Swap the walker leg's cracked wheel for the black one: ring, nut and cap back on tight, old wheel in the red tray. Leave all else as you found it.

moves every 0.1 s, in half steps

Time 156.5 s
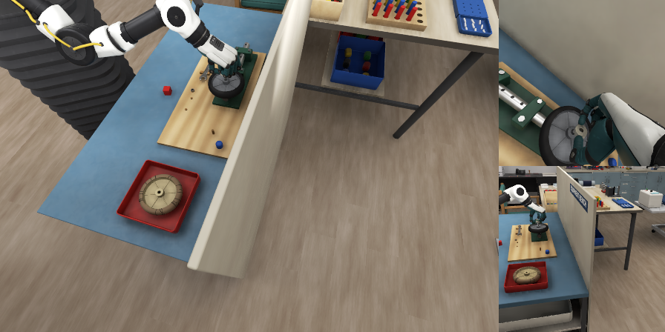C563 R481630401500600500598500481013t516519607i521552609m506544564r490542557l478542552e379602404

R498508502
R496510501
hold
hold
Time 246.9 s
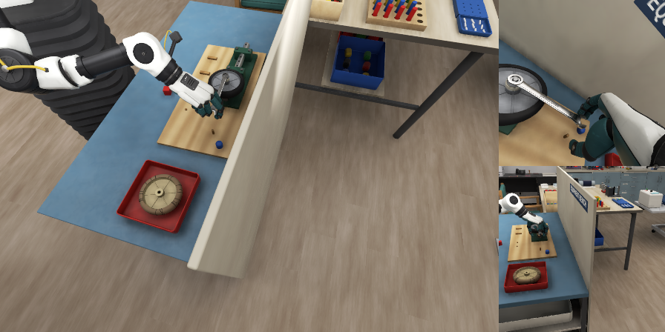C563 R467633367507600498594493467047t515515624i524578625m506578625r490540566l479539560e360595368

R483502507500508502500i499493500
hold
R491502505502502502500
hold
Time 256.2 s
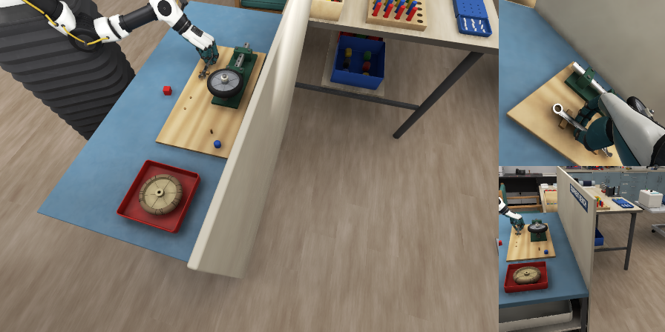C563 R457654451504600493598495479009t515536624i523560624m507559625r490543556l478542551e354620447

Rt500499500i500501500m500501500
Rt500497500i500504500m500503500
Rt500495500i500505500m500505500
Rt500482500i500516501m500515500r500498503l500498504
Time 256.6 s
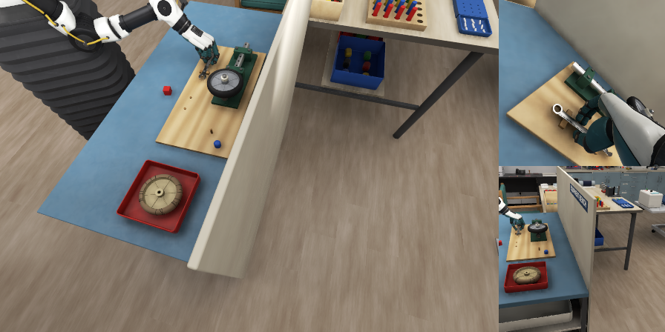C563 R457654450504600493598495479018t515531624i523565625m507564625r490543556l478542551e354620447

Rt500485500i500512501r500497504l500499503
Rr500498506l501498505
Rt500497500l501499503
hold
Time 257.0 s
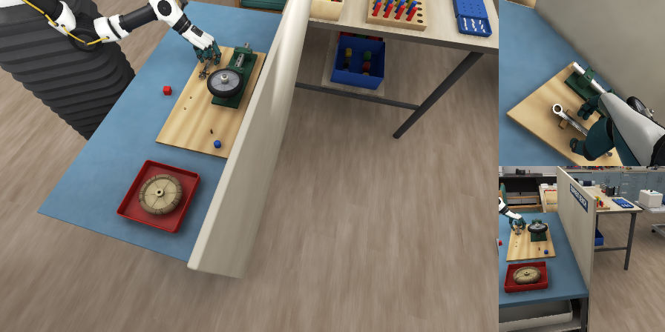C563 R457654450504600493598495479043t515518624i523576626m507576625r490540562l479539556e354620447

R498496502r500500502l500500502
R498484502r500500502
R498468500r500500502l500500502
R499448494r500500502l500500502
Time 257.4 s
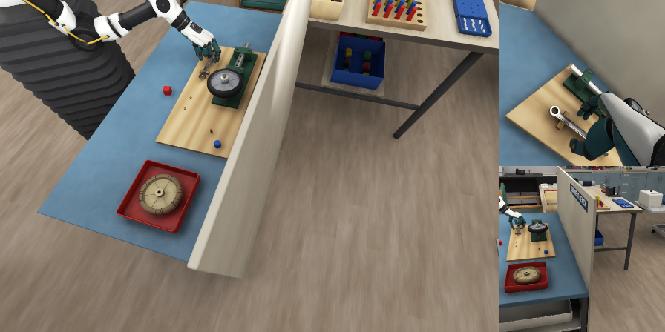C563 R457650450504600493598495479043t515518624i523576626m507576625r490540565l478539558e354620447

R501432482500498500500
R506420452500494500500
R511420421502490502500
R515434397502486502500l501500500
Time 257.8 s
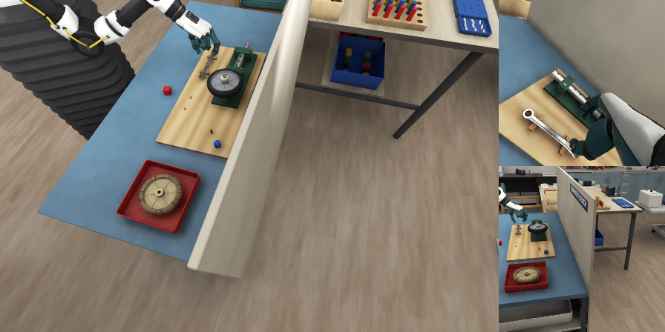C563 R459635438504600494599495484043t515518624i523576626m507576625r490540566l478539559e360620439

R517446385502484502500
R516460379502484502500
R516472379502484502500
R517482377502484502500
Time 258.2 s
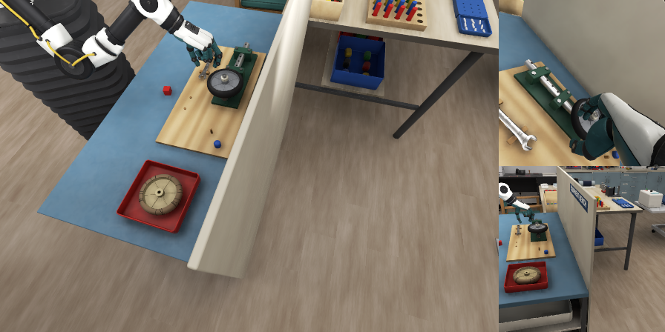C563 R463628412503600495600497496043t515518624i523576626m507576625r490540566l479539559e366616406

R516488379504484501500
R517496377504484501500
R517502377504484503500
R517508377504482503500
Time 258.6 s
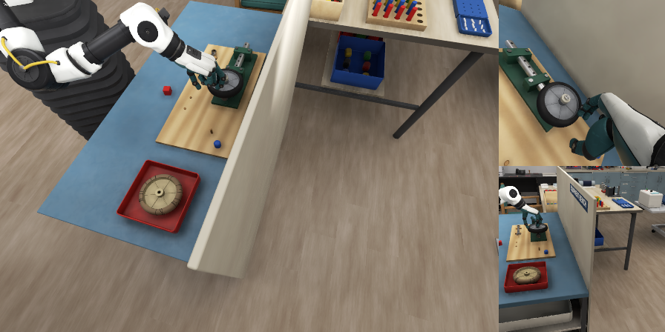C563 R467628385501600497600499509043t515518624i523576626m507576625r490540566l479539559e364599374

R517512377502484500500
R516524381502484500500
R515538385502486500500
R514550405502488500500
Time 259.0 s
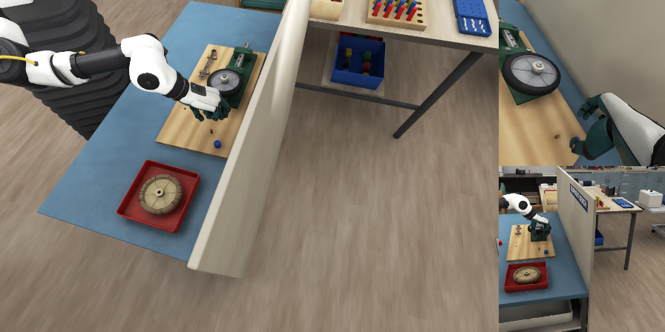C563 R470635360500600499598500520043t515518624i523576626m507576625r490540566l479539559e366587365

R510556429502490500500
R504548464
R500534488
R498514500
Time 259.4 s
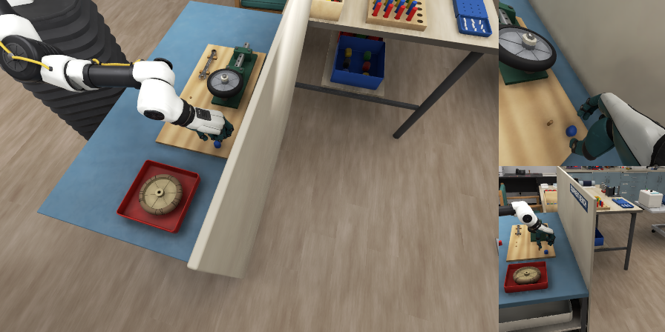C563 R471645352500600501597500523043t515518624i523576626m507576625r490540566l479539559e372588370

hold
R496496501
hold
R498498502
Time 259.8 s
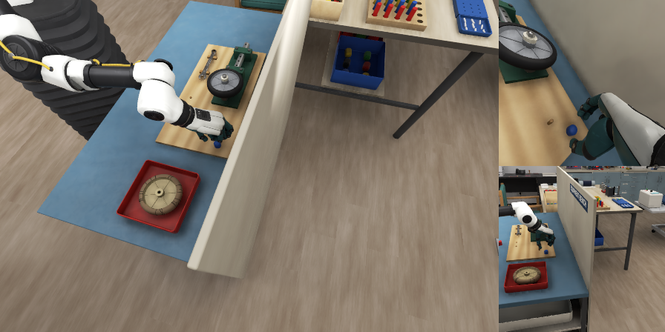C563 R471645352500600500597500523043t515518624i523576626m507576625r490540566l479539559e372588370

R500510500
R500524500
R500528500
R498526500
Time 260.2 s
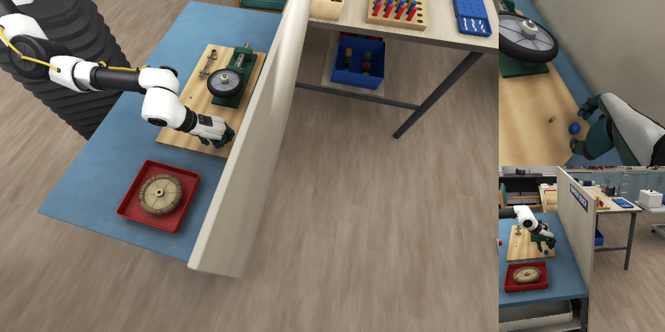C563 R472651351500600500597500523043t515518624i523576626m507576625r490540566l479539559e374590373

R498522502
R495516503
R496506501
hold
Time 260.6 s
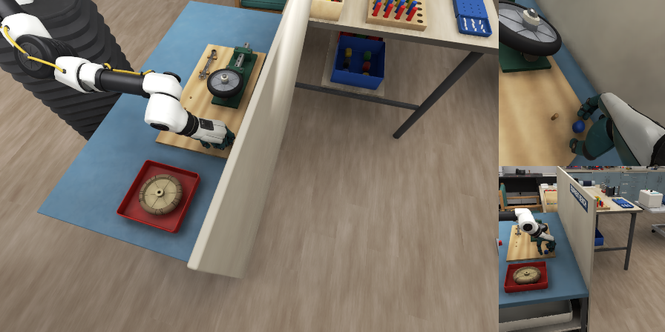C563 R472654351500600500597500523043t515518624i523576626m507576625r490540566l479539559e376591375

hold
R497494504
Rt500505500i500495500m499495500
hold
Ri500495500m500495500
Rt500504500i500495500m500495500
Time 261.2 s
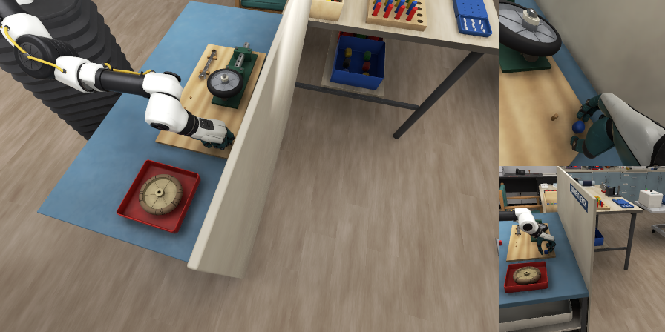C563 R472654351500600500597500523034t515522624i523571626m506571625r490540566l479539559e376591375

Ri500495500m500496500
Rt500504500i500495500m500495500
Rt500504500i500494500m500495500
Rt500504500i500494500m500495500
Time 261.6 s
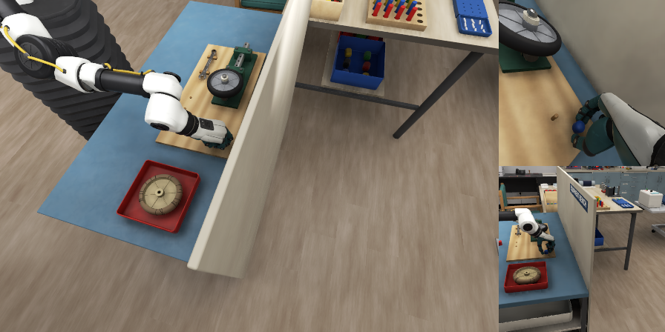C563 R472654351500600500597500523023t515526624i523564626m506565625r490540566l479539559e376591375

Rt500504500i500494500m500495500
Rt500504500i500494500m500495500
Rt499500500i500499500m500495500
R498490502t500506499i500496499m500498499
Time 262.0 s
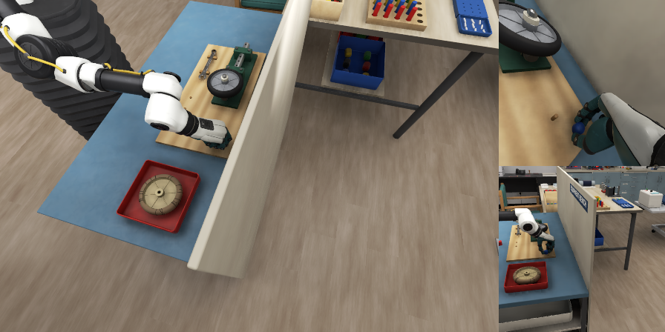C563 R472654351500600500597500523017t515527625i524559626m506560626r490540566l479539559e376591375

R498484502t501516495i499492497m500495497r500500498l500500498
R498476502t503525492i498489496m500492496r500500497
R495472503t502519494i498491496m500493496r500500497l501500497
R496472501t502517495r500500497
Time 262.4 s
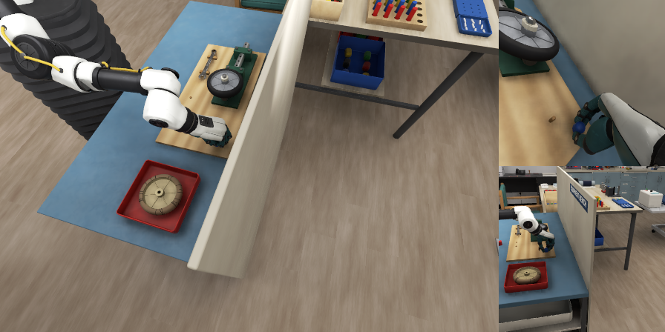C563 R472651352500600500597500523014t515530624i524559626m507560625r490540563l479539557e375590373

R496478501r500500497l501501498
R498486502r500500497l500500498
hold
Rr500501497l500500498
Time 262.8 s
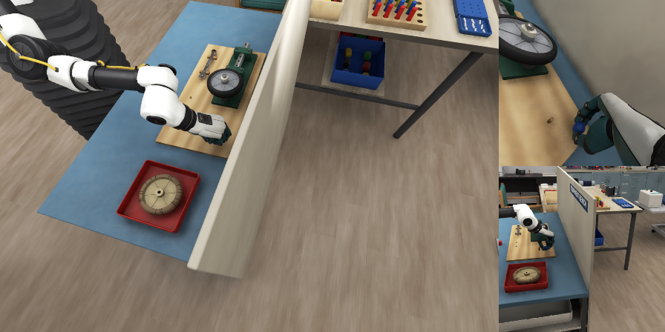C563 R472648351500600500597500523014t515530624i524559625m507560624r490540560l479539554e374589372

hold
R497494504
R498488514t503517494r500501498l500501498
R500480526
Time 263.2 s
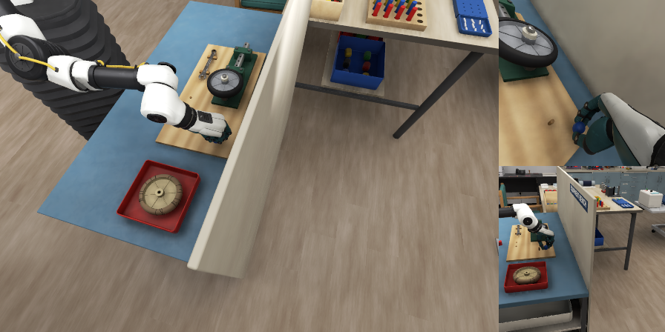C563 R472647353500600500597500523014t515530624i524559625m507560624r490541557l479540552e374589372

R502464549
R504450572r499501499l500501499
R507440592t502518495i498490497m499492497
R509434605t503521493i498488496m499491496r499501499
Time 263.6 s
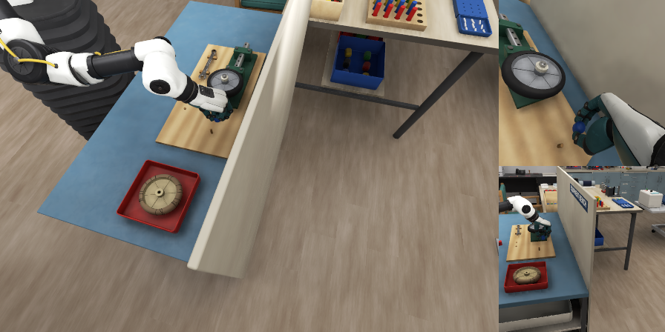C563 R474637369500600500597500523014t516530624i524559625m506560624r490542556l478542551e371592372

R510434609t503523492i497487495m499490496
R511434605t503524492i497486495m499489496r500501500
R511438603
R507444601t503524491
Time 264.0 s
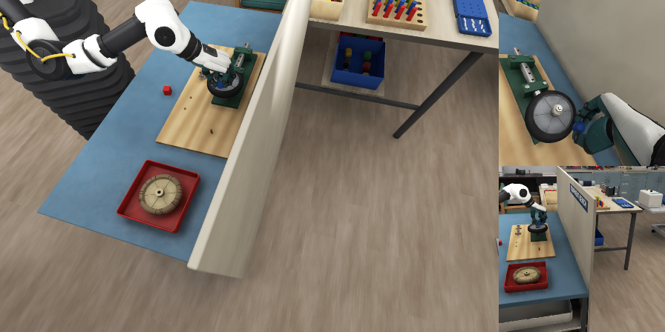C563 R477624391500600500597500523013t516531624i524559626m505560625r490543556l478542551e375597381

R506456586
R505472564
R504490539
R499504518
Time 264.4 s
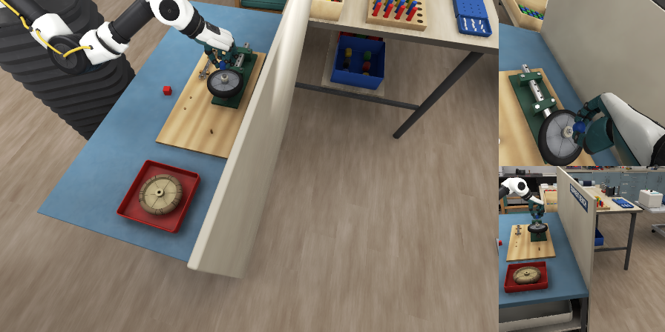C563 R478620403500600500597500523013t516531624i524559626m505560625r490543556l478542551e380600392

hold
hold
hold
hold
R498510502
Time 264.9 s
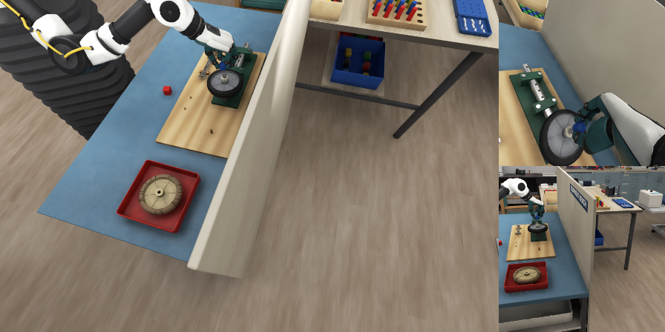C563 R478621403500600500597500523013t516531624i524559626m505560625r490543556l478542551e380601392

R496522499
R496524499
R496516499
R498512500
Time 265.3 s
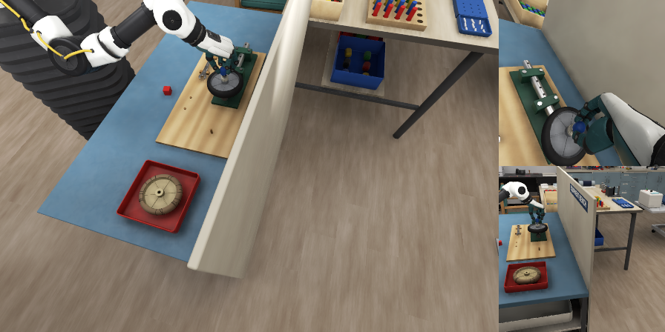C563 R478626403500600500597500523013t516531624i524559626m505560625r490543556l478542551e379602393

R498508502
R498506502
R498504502
R498502502t502523492i497485494m500489495
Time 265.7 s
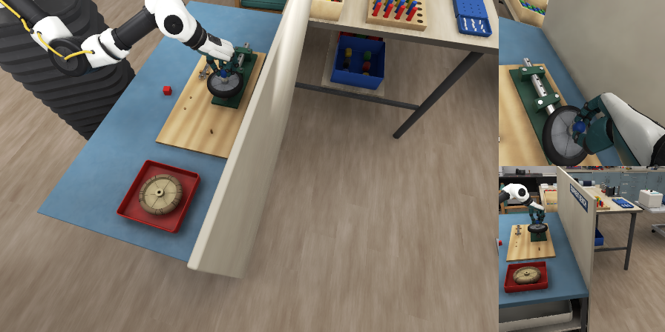C563 R478628403500600500597500523013t516531624i524559626m505560625r490543556l478542551e378603393

hold
hold
hold
R496500499
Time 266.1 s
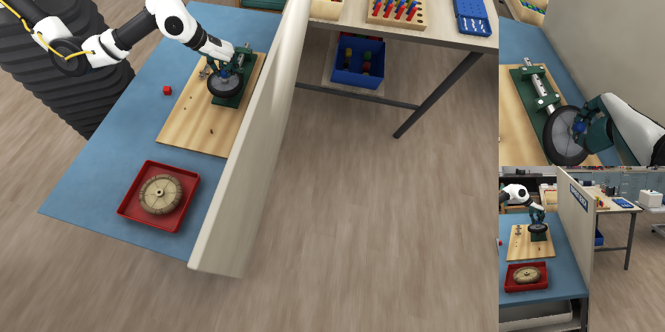C563 R478628403500600500597500523013t515531624i525559626m505560625r490543556l478542551e378603393

R498506500
R498508500
R496510501
R496514501
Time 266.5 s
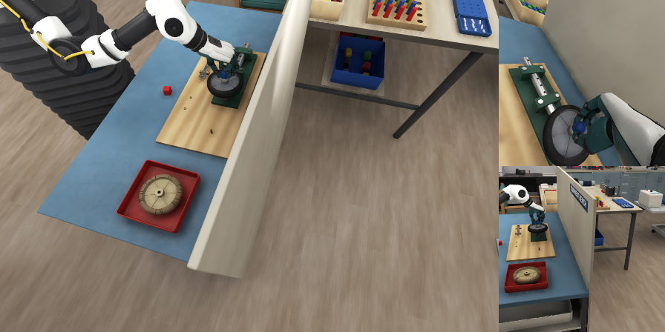C563 R478629403501600500597499523013t515531624i525558625m505560625r490543556l478542551e378603393

R498514500
R496510499
R496504501
R496498499
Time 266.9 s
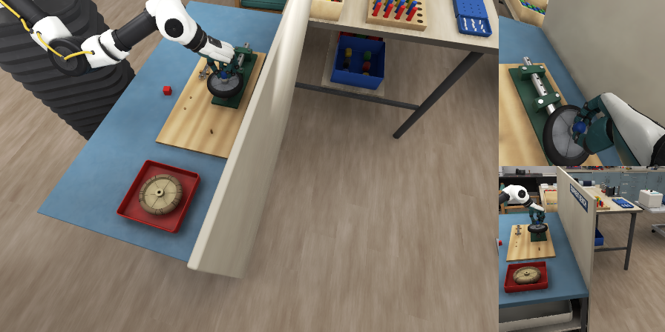C563 R478629403501600500597499523013t515531624i525558625m505560625r490543556l478542551e378603393

R496494499
R496490499
hold
R496490501
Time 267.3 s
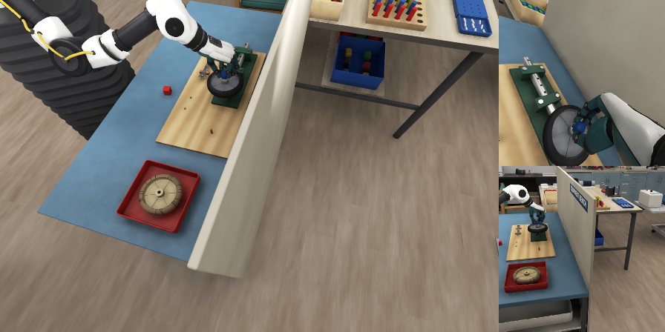C563 R478629403500600501597500523013t515531624i525558625m505560625r490543556l478542551e378603393

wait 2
Rt502512496i498493497m500494497
Rt500499500i500499500m500499500
Rt500498500i500502500m500502500
Rt500496500i500503500m500504500
Rt500491500i500512499m500510499r500499502l500499501
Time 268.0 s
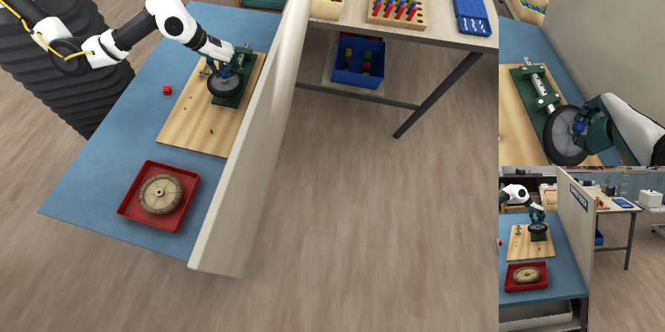C563 R478629403500600500597500523019t515528624i525562626m505563626r490543556l478542551e378603393

Rt500487500i500517499m500517499r500497503l501497503
Rt500490500i499515500m501513500r500499505l501498505
Ri499507500m501506500r500499503
Ri499501500r500500502l500500502
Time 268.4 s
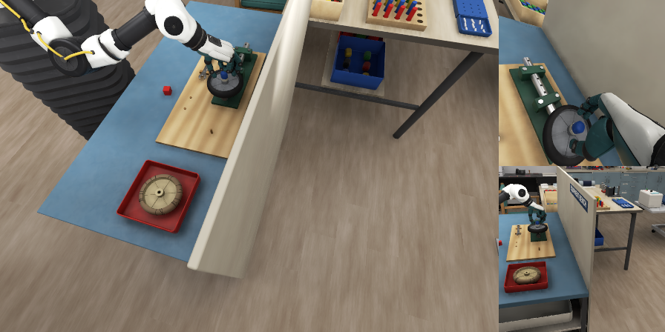C563 R478628403500600500597500523047t515516624i524579625m506578625r490541561l479539555e378603393

Rr500500502l500500502
R498488502r500500502
R498474502r500500502
R496460501r500500502l501500502
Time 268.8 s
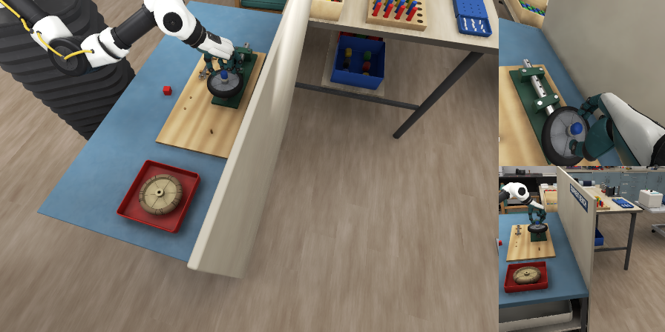C563 R478625403500600500597500523048t515515624i524578625m506578625r490541563l478539557e378602393

R489454502r500500502
R477444506r500500502
R462432512l500500501
R460432511r500499501
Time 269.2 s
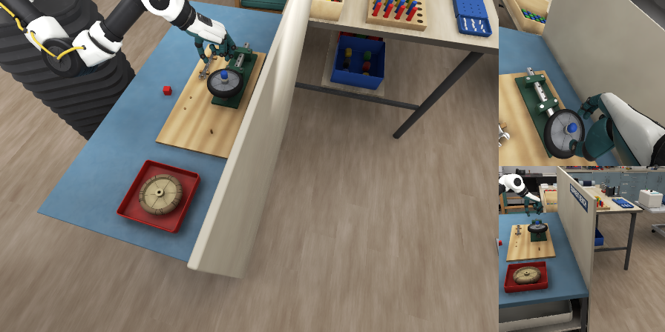C563 R473613404500600500597500523048t515515624i524578625m506578625r490541565l479539559e378600388

R468450509
R481472507
hold
hold
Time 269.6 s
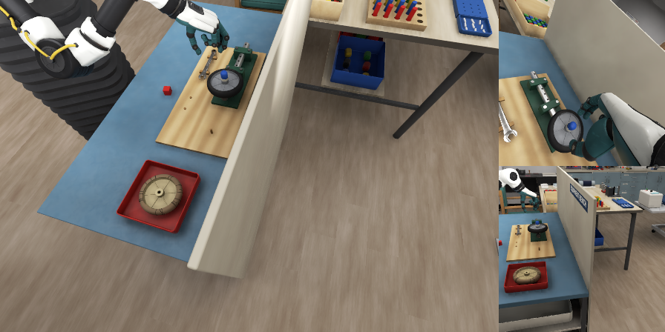C563 R469609405500600500597500523048t515515624i524578625m506578625r490540566l479539559e377599385

R498496502
hold
hold
hold
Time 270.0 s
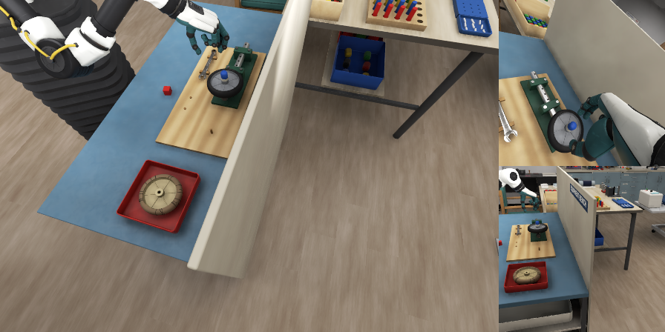C563 R469608405500600500597500523048t515515624i524578625m506578625r490540566l479539559e377598385

hold
hold
hold
hold
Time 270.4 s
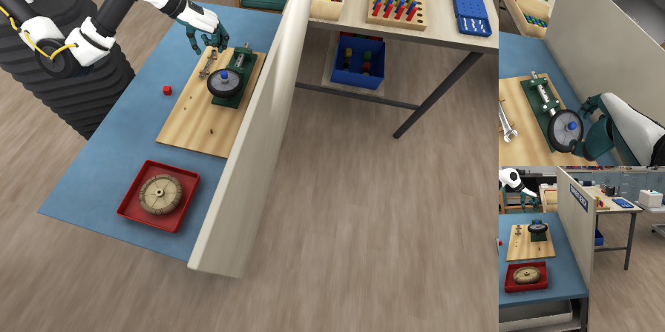C563 R469609405500600500597500523048t515515624i524578625m506578625r490540566l479539559e377598385

done
